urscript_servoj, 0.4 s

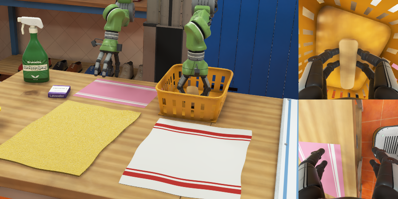R joints -11 -40 40 106 142 107 -20, 384 -160 16, 31 -2 -95, -95 7 -31, 118, tips 18 -67 147, 18 67 147, -18 67 147, -18 -67 147. L joints 7 11 62 18 144 110 -118, 588 261 42, 1 1 -100, 24 -97 0, 38, tips 18 27 146, 18 -27 146, -18 -27 146, -18 27 146. Torso joints 778. Camera 2175 548 685, -89 -26 -38, -29 96 3
servoj([-0.1848, -0.7019, 0.6961, 1.8505, 2.4724, 1.8667, -0.3489]) # right
rq_move(15) # right
set_thumb([0.018, -0.067, 0.147]) # right
set_index([0.018, 0.067, 0.147]) # right
set_middle([-0.018, 0.067, 0.147]) # right
set_ring([-0.018, -0.067, 0.147]) # right
servoj([0.1223, 0.1962, 1.0802, 0.3087, 2.5179, 1.9191, -2.0675]) # left
rq_move(177) # left
set_thumb([0.018, 0.027, 0.146]) # left
set_index([0.018, -0.027, 0.146]) # left
set_middle([-0.018, -0.027, 0.146]) # left
set_ring([-0.018, 0.027, 0.146]) # left
set_torso([0.778])

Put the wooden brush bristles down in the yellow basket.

servoj([-0.1850, -0.7185, 0.7165, 1.8450, 2.4743, 1.8626, -0.3467]) # right
rq_move(16) # right
servoj([0.1228, 0.1716, 1.1384, 0.3597, 2.4529, 2.0478, -2.1349]) # left
rq_move(168) # left
set_thumb([0.018, 0.030, 0.146]) # left
set_index([0.018, -0.030, 0.146]) # left
set_middle([-0.018, -0.030, 0.146]) # left
set_ring([-0.018, 0.028, 0.146]) # left
set_torso([0.777])
